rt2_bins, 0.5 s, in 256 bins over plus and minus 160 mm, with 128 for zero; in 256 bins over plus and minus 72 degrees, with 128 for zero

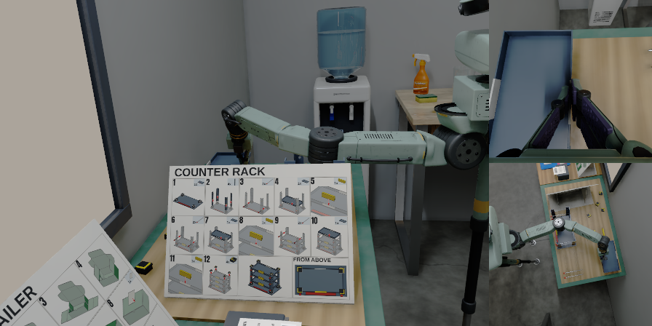R 886 -264 78, 4 -50 -86, -100 0 -5, 3. Base. Camera 552 1264 627, 20 -92 -33, -98 -19 -7

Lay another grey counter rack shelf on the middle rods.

0 118 136 148 130 128 124 254 128 128 128
